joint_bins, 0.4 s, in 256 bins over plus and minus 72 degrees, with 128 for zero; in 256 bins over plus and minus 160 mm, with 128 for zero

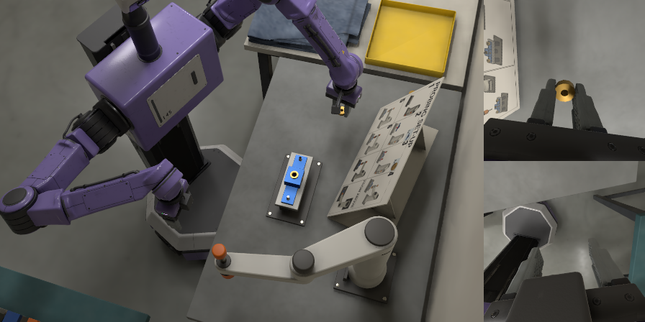R joints 140 68 59 130 -31 -111 69, 369 -239 1050, 0 0 -100, 42 -91 0, 68. L joints 149 5 -14 114 15 -39 93, 445 349 911, 0 1 -100, -98 -21 0, 26. Torso joints 735. Base. Camera 950 -423 2361, -38 27 -89, 73 68 -10

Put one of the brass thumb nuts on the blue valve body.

128 128 128 128 128 128 128 183 134 101 143 130 154 120 189 1 128 128 128 128
